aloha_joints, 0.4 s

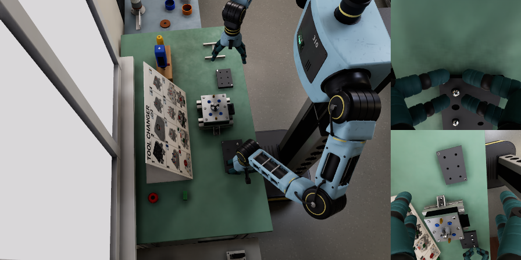R joints 10 74 -43 135 58 -72 -113, 301 -234 1030, 3 13 -99, -98 20 0, 112, tips 19 -66 131, 19 66 131, -19 66 131, -19 -66 131. L joints 12 48 -64 104 -147 67 56, 289 209 851, 0 0 -100, 100 1 0, 13, tips 19 14 109, 19 -15 109, -19 -15 109, -19 14 109. Torso joints 918. Base. Camera 482 577 2106, -1 -41 -91, -100 8 -2
[0.205, 0.846, -1.115, 1.819, -2.560, 1.165, 0.980, 0.12, 0.019, 0.014, 0.109, 0.019, -0.015, 0.109, -0.019, -0.015, 0.109, -0.019, 0.014, 0.109, 0.171, 1.298, -0.749, 2.363, 1.018, -1.265, -1.978, 1.00, 0.019, -0.066, 0.131, 0.019, 0.066, 0.131, -0.019, 0.066, 0.131, -0.019, -0.066, 0.131, 0.918, 0.000, 0.000, 0.000]

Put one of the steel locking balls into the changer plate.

[0.203, 0.843, -1.117, 1.810, -2.563, 1.158, 0.976, 0.11, 0.019, 0.014, 0.109, 0.019, -0.015, 0.109, -0.019, -0.015, 0.109, -0.019, 0.015, 0.109, 0.171, 1.298, -0.749, 2.363, 1.018, -1.265, -1.978, 1.00, 0.019, -0.067, 0.131, 0.019, 0.066, 0.131, -0.019, 0.066, 0.131, -0.019, -0.066, 0.131, 0.918, 0.000, 0.000, 0.000]
